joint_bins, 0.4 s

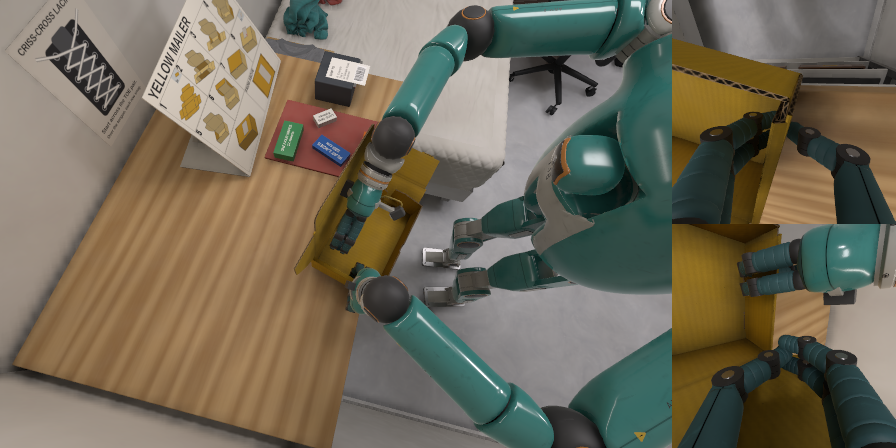R joints 85 28 -67 76 76 -44 -8, 587 131 140, 33 64 -70, 16 69 70, 0, tips 0 0 143, 12 3 145, -12 2 145. L joints 65 53 -53 86 77 -75 -64, 544 197 34, 12 -22 -97, 28 94 -18, 4, tips 0 9 143, 12 -9 144, -12 -14 146. Torso joints 470. Base. Camera 615 307 741, -3 -35 -94, -100 -5 5

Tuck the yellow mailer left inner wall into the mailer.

130 111 124 111 110 133 148 1 128 128 128 128 128 128 128 128 128 128 128 128 128 128 128 128 0 128 128 128 128 128 128 128 128 128 128 128 128 128
